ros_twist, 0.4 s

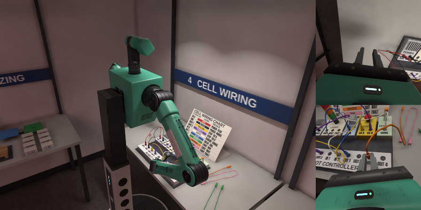R 198 -202 92, 79 22 -57, 27 -96 0, 12. L 444 449 191, 0 0 -100, 0 -100 0, 27. Base. Camera -508 -1103 1089, 50 76 -42, 83 -55 -1

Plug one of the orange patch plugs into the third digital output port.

right_twist: {linear: {x: 0.034, y: 0.000, z: -0.018}, angular: {x: 0.00, y: 0.00, z: 0.00}}
right_gripper: {position: 0.000}
left_twist: {linear: {x: 0.000, y: 0.000, z: 0.000}, angular: {x: 0.00, y: 0.00, z: 0.00}}
left_gripper: {position: 0.027}
cmd_vel: {linear: {x: 0.000, y: 0.000}, angular: {z: 0.000}}
